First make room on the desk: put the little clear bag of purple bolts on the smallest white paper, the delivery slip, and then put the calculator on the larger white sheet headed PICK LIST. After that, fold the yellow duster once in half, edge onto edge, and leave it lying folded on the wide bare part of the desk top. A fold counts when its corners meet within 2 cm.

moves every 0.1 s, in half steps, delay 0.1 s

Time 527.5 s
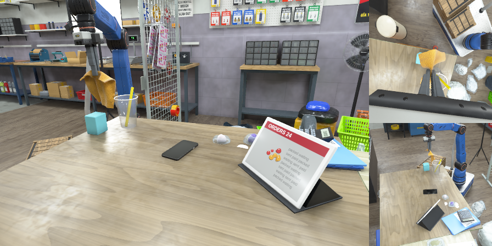C519 R407531509506600498531500595005

R526504389502492505500
R528510390501492507500
R534524396
R541538404500496504500
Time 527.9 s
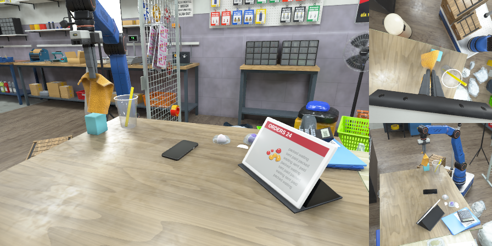C519 R412533487501600500527499596005

R550556418
R552568430
R547580443
R536588453
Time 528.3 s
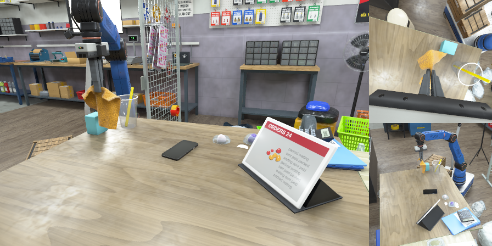C519 R422546472500600501526499596005

R520592465
R505594473
R490590472
R483582464
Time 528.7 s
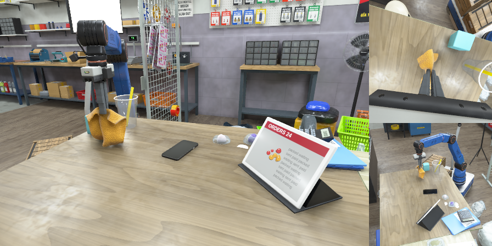C519 R425566466500600500526500597005

R477568450
R474554437
R469544430
R468540427
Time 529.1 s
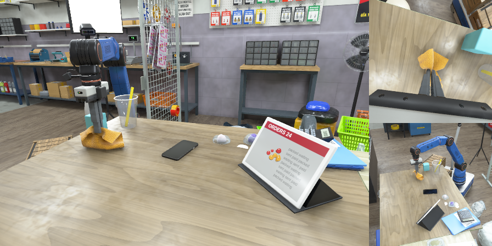C519 R420578454500600501526499597005

R468538427
R469536425
R467532424
R466528422
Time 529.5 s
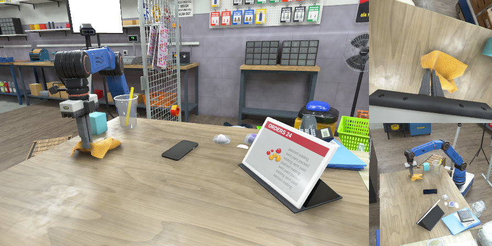C519 R414586439500600501526499597005

R466522422
R468516423
R473508439
R481504459
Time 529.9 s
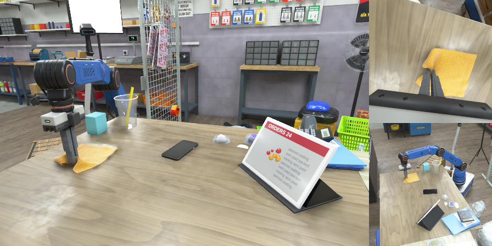C519 R408590423500600500526499597005

R490498481
R495498493
hold
hold
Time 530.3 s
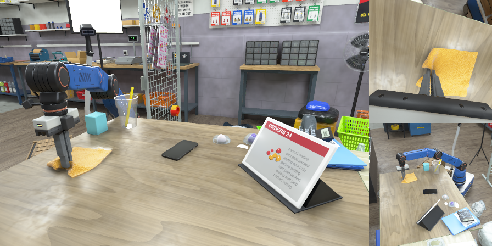C519 R406591421500600500526500597005

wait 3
R502496501
hold
hold
R499496502
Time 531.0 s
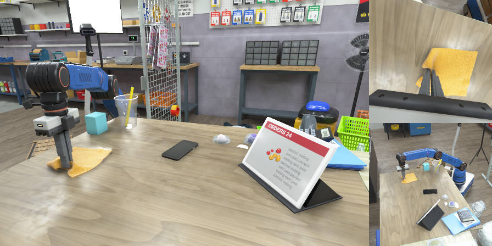C519 R407591421500600500526500597005

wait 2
R495494488500500500540
R493492478500500500540
R494486481500498500540
R496472491500498500540
R497470501500500500540
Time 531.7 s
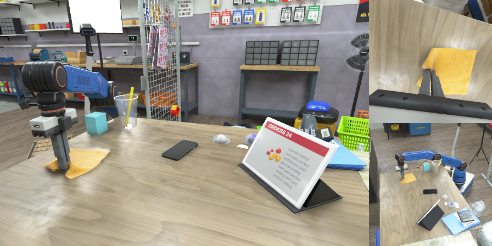C519 R406589417500600500526500597018

R498488504500500500517
R502502501
hold
R502498501
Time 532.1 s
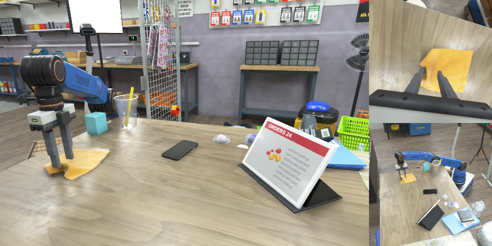C519 R406586417500600500526500597051

hold
hold
R496496503
R493490505
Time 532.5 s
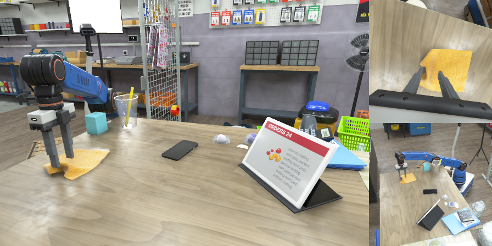C519 R405585418500600500526500597051

R490488506
R486484509
hold
R500494504500500500540
R499492511500500500540
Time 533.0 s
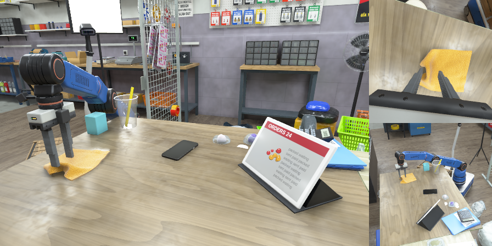C519 R405585418500600499526501597051

R499480520500500500540
R496478525500502500540
R499478529500512500523
R500470538500528500500
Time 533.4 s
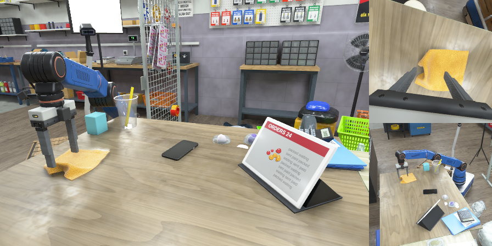C519 R405583421500600500527500596091

R502464544500542500500
R502466544500552500500
R504472540500558500500
R507476535500564500500
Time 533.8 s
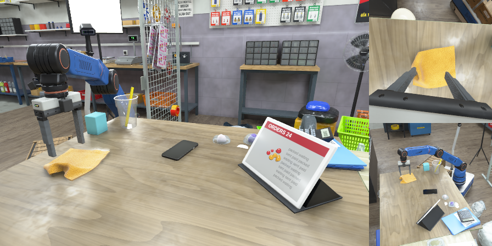C519 R406577429500600500555500584104

R507480531500568500500
R507484531500568500500
R506484532500568500500
R507484531500568500500
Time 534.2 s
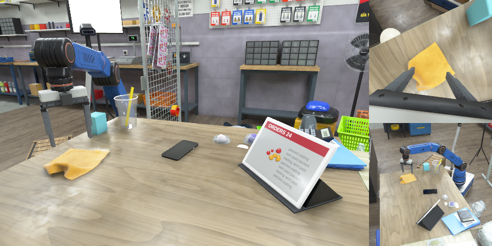C519 R408574435500600500587500550104

R507482531500568500500
R507482531500568500500
R507482531498566499500
R507486526498558499500
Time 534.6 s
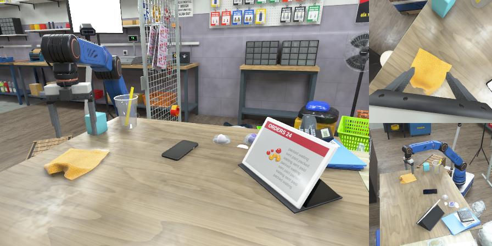C519 R409572441499600500600501503104

R503488520500542500500
hold
R498496504
hold
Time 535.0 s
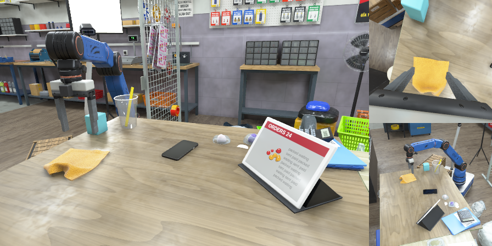C519 R410570444499600500598501479104

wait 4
R497496501
hold
hold
R497512505
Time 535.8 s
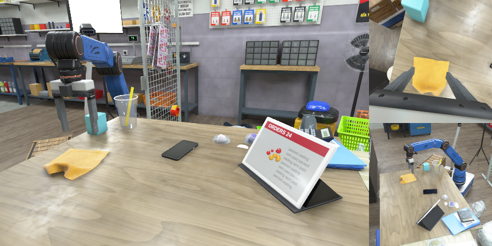C519 R410570444499600500598501480104

R498530508
R498554512500498500500
R499572515500496500500
R500574513
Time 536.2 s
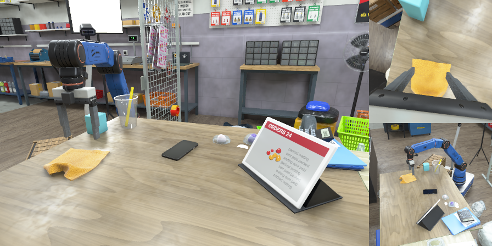C519 R410581446499600501598501481104

R500562509
R498550504
R498538504
R502520514
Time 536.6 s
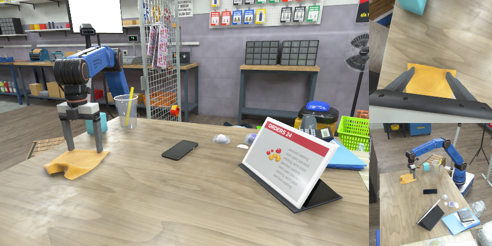C519 R410592447499600500598501481104

R504504531
R507504551
R511504566
R512504576
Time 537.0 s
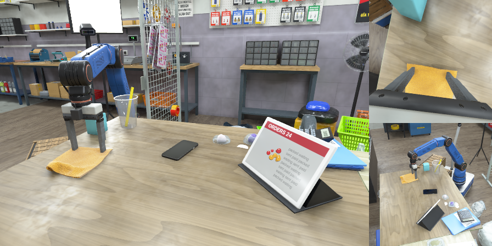C519 R412593456500600499598500481104

R513504579
R513504579
R512504576
R508502563
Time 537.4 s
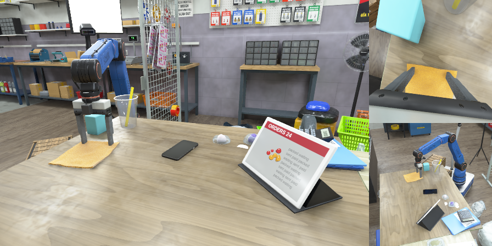C519 R415593471500600499598500481104

R506500546503500499500
R504488527
R501474512
R503454499500494500500
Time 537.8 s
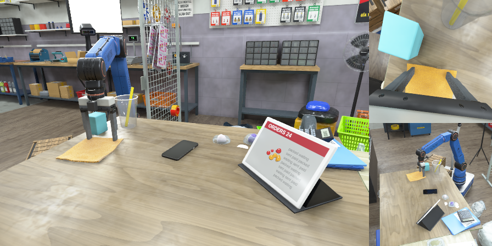C519 R416591477500600500598500481104

R505442491500486500460
R509446487500466500460
R509458482500448500460
R512464481500438500500
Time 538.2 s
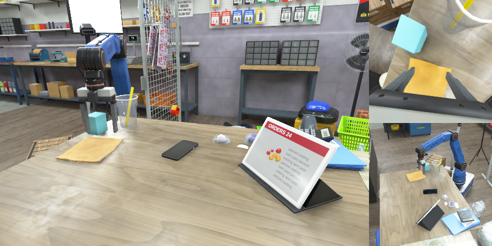C519 R418581474500600500600500503104

R514466478500436500500
R515466476500436500460
R515466476500436500472
R515466476500436500500
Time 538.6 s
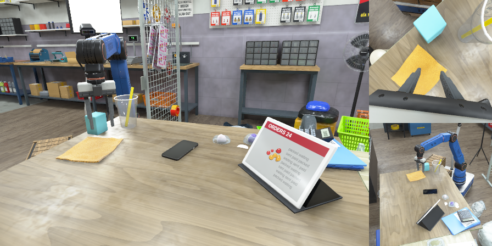C519 R421575469500600500589500546064

R516466477500436500500
R516468477500436500500
R516468477500436500500
R515466476500436500500
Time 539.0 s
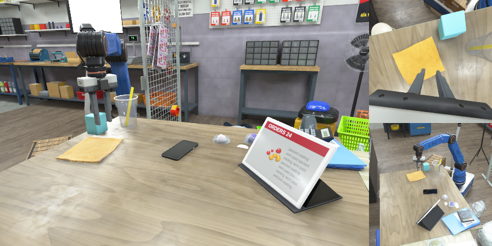C519 R425569465500600500559500581036

R515468476500438500500
R514472478500444500500
R511474483500452500500
R505484491501472498500
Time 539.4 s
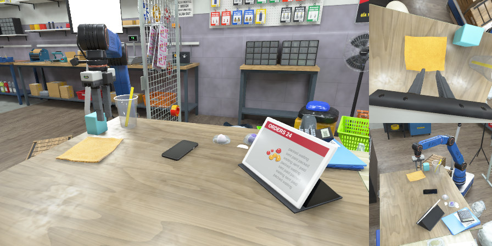C519 R428563460499600500523500597036

R501492498
hold
hold
hold
R493506510
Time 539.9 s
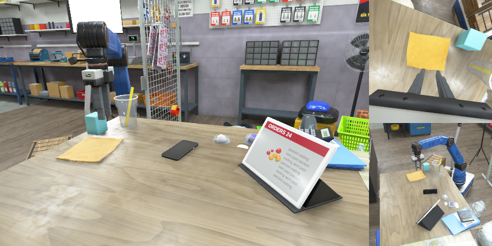C519 R428563460500600500519500598036

R487516520
R477530535
R471544548
R464558560
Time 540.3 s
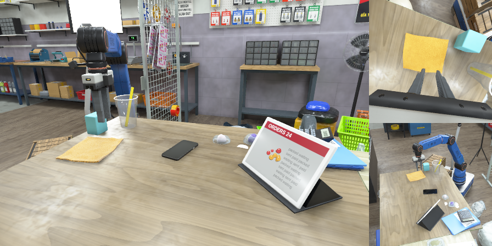C519 R424569466500600501519499598036

R465562563
R469562556
R475558543
R483554527
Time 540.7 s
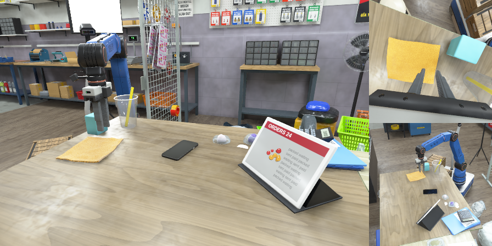C519 R419583477500600500519500598036

R490552515
R496542507
R498532504
R499516502
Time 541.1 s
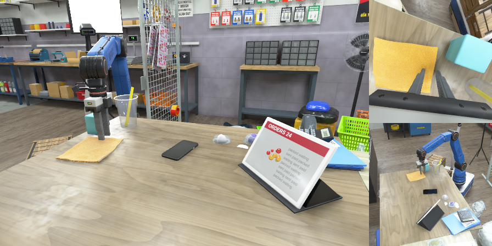C519 R418592479500600500519500598036

R497504501
hold
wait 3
R497500501500502500464
hold
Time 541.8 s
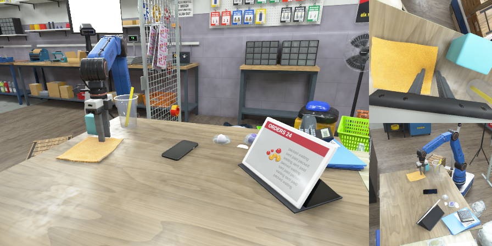C519 R418593479500600500519500598036

R497500501500500500500
hold
hold
hold
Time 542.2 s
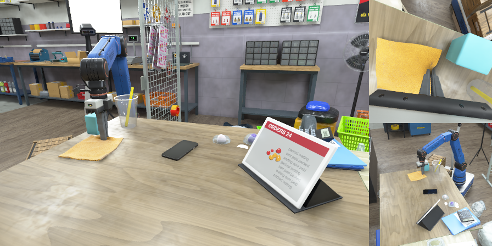C519 R418593479500600500519500598004

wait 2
R497488492503500499500
R494476481
R492460467505500498500
R491448457507500499500
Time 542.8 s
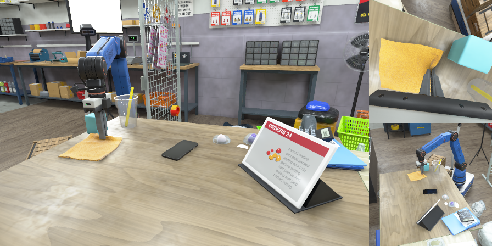C519 R417589475500600501519499598004

R489448447510500498500
R487452442513500498500
R486464436515500497500
R485478434517500498500
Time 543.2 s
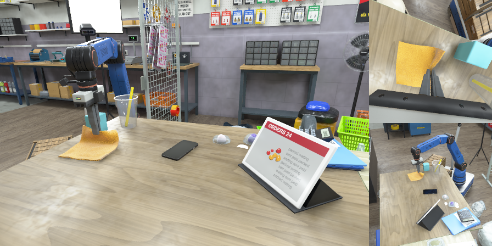C519 R415580463502600509519490598004

R484496431517500498500
R485508434517500498500
R487520439515500497500
R488526449511500497500
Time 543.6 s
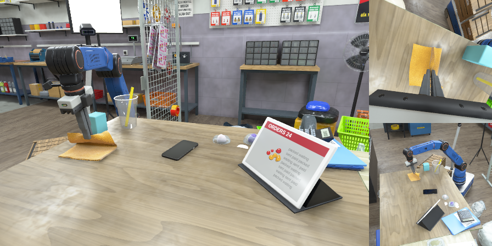C519 R412581450503598520519480596004

R489532456508500497500
R491532461505500498500
R492530467505500498500
R492522476
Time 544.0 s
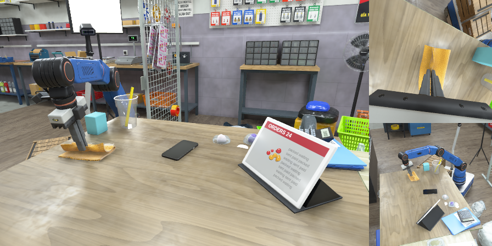C519 R411588441505597524518475595004

R496512487
hold
hold
hold
hold
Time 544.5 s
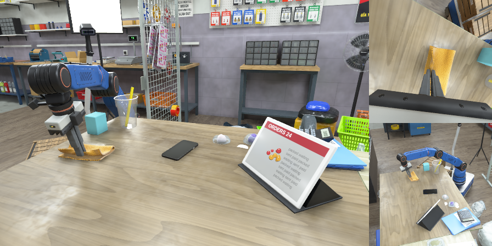C519 R410589440505597525518475595004

R499498502
hold
hold
R499496502502500501500
hold
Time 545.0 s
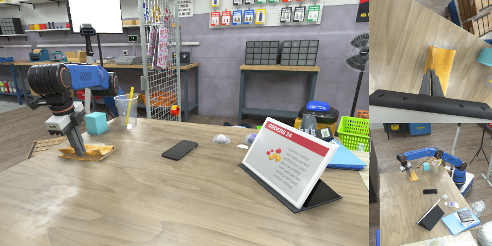C519 R410590440505597525518475595004

hold
R499496502501500498500
hold
R497496501500500500526
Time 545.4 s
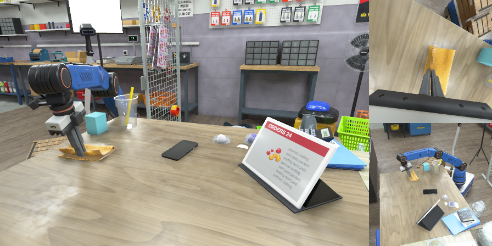C519 R410590440505597526518474595004

hold
R499496502
hold
hold
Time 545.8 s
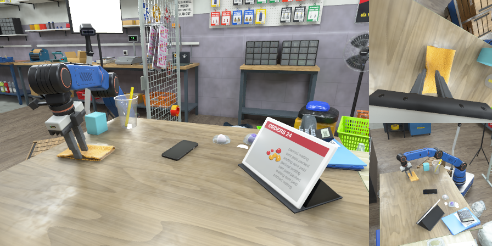C519 R410590439504597525518474595030

hold
R498490499498500499500
R497480496494500499500
R498466495488500501500
R499452493485500503500
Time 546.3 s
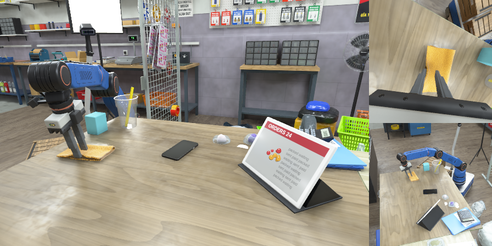C519 R410587439504597522518478596030

R505444494482500504520
R513444500485500503500
R529442513485500503500
R545442521486500502500
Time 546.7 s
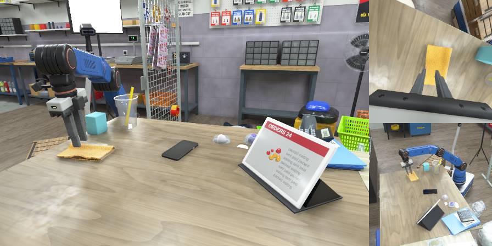C519 R413576439502599511519489598030

R555440529486500502500
R554444530487500502500
R545454526487500502500
R533466519
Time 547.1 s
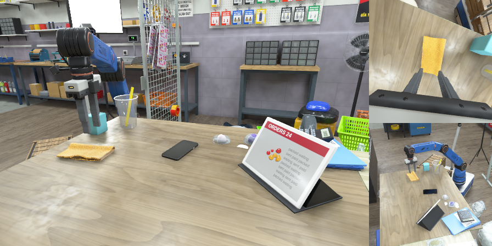C519 R424566444500600502519498598050

R517478511496500500500
R509490505
hold
hold
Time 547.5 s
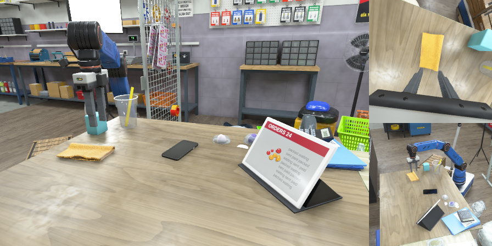C519 R427563445500600500519500598050

hold
R497496501
hold
hold
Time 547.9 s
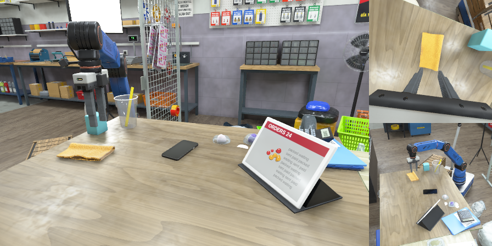C519 R427563445500600500519500598050

hold
hold
hold
hold
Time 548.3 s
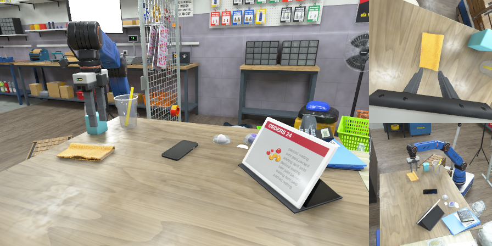C519 R427563445500600500519500598050

done
